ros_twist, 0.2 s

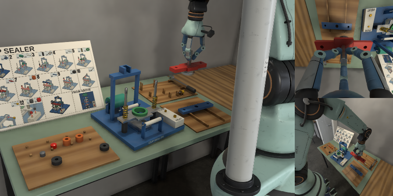R 441 -167 252, 0 0 -100, 51 86 0, 9, tips 0 -14 145, 11 6 146, -10 6 146. Base. Camera -325 650 571, 71 -57 -43, -60 -80 7

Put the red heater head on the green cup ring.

twist: {linear: {x: -0.074, y: 0.151, z: 0.079}, angular: {x: -0.02, y: -0.03, z: 0.15}}
gripper: {position: 0.008}
thumb: {thumb_x: 0.000, thumb_y: 0.000, thumb_z: 0.000}
index: {index_x: 0.000, index_y: 0.000, index_z: 0.000}
middle: {middle_x: 0.000, middle_y: 0.000, middle_z: 0.000}
cmd_vel: {linear: {x: 0.000, y: 0.000}, angular: {z: 0.00}}
